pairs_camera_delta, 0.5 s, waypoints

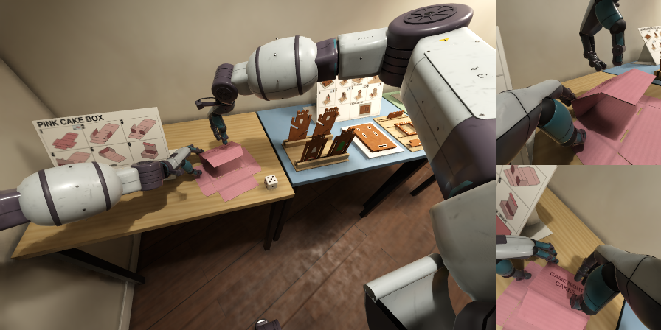R -107 -113 756, 14 81 58, -48 -46 75, 31, tips 21 32 153, 30 84 155, 6 84 154. L -217 7 805, 41 38 83, 6 90 -44, 79, tips 20 -35 154, 31 -134 152, 6 -134 154. Base. Camera 644, 0 -65 -76

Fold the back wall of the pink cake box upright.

R: position x=+24 y=+30 z=-32 rotation rx=+18.7 ry=-7.9 rz=+6.9 grip=+1 thumb thumb_x=+0 thumb_y=+0 thumb_z=+0 middle middle_x=+0 middle_y=+0 middle_z=+0 | L: position x=+0 y=+7 z=+9 rotation rx=+0.1 ry=+0.0 rz=-0.1 grip=+1 thumb thumb_x=-3 thumb_y=+7 thumb_z=+1 index index_x=-2 index_y=+11 index_z=+4 middle middle_x=+0 middle_y=+0 middle_z=+0
